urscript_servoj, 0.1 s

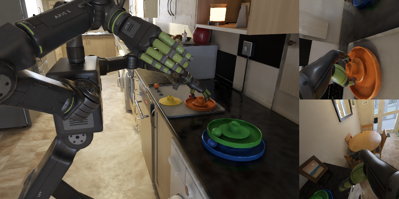R joints 44 129 15 132 97 -91 135, 294 -377 432, 79 6 -61, 8 -100 0, 96, tips 15 -12 123, 21 106 124, 4 106 125, -13 107 122, -28 104 102. L joints 86 45 -93 84 57 -44 1, 656 244 49, 36 34 -87, -73 68 -3, 58, tips 15 -11 124, 24 -83 126, 6 -83 125, -10 -40 66, -22 -39 60. Torso joints 427. Base. Camera 128 -881 528, 18 91 -37, 98 -20 -1
servoj([0.7680, 2.2472, 0.2587, 2.2984, 1.7008, -1.5891, 2.3575]) # right
rq_move(0) # right
set_thumb([0.015, -0.012, 0.123]) # right
set_index([0.021, 0.106, 0.124]) # right
set_middle([0.004, 0.106, 0.125]) # right
set_ring([-0.013, 0.107, 0.122]) # right
set_little([-0.028, 0.104, 0.102]) # right
servoj([1.5021, 0.7769, -1.6229, 1.4605, 0.9958, -0.7721, 0.0201]) # left
rq_move(102) # left
set_thumb([0.015, -0.011, 0.124]) # left
set_index([0.024, -0.083, 0.126]) # left
set_middle([0.006, -0.083, 0.125]) # left
set_ring([-0.010, -0.040, 0.066]) # left
set_little([-0.022, -0.039, 0.060]) # left
set_torso([0.427])
set_base([0.000, 0.000, 0.0000])

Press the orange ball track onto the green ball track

servoj([0.7686, 2.2466, 0.2584, 2.2992, 1.7005, -1.5891, 2.3578]) # right
servoj([1.4941, 0.7777, -1.6232, 1.4592, 0.9868, -0.7651, 0.0246]) # left
set_ring([-0.010, -0.040, 0.065]) # left
set_little([-0.021, -0.039, 0.060]) # left
